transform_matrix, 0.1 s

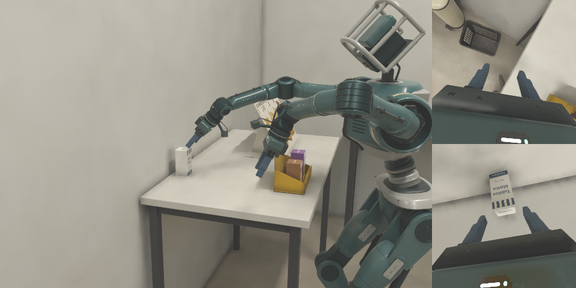R 718 -301 148, 62 -17 -77, 27 96 0, 78. L 468 161 183, 43 -1 -90, -3 -100 0, 61. Base. Camera 577 1514 647, 2 -96 -27, -100 -2 -1
right matrix: -0.740 0.269 0.616 0.718 0.207 0.963 -0.171 -0.301 -0.640 0.001 -0.769 0.148; gripper: 0.078
left matrix: 0.904 -0.032 0.427 0.468 -0.028 -1.000 -0.014 0.161 0.427 0.001 -0.904 0.183; gripper: 0.061
base: 0.000 0.000 0.000

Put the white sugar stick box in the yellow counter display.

right matrix: -0.739 0.273 0.616 0.742 0.210 0.962 -0.174 -0.308 -0.640 0.001 -0.768 0.121
left matrix: 0.904 -0.032 0.426 0.468 -0.028 -1.000 -0.015 0.161 0.427 0.001 -0.904 0.183
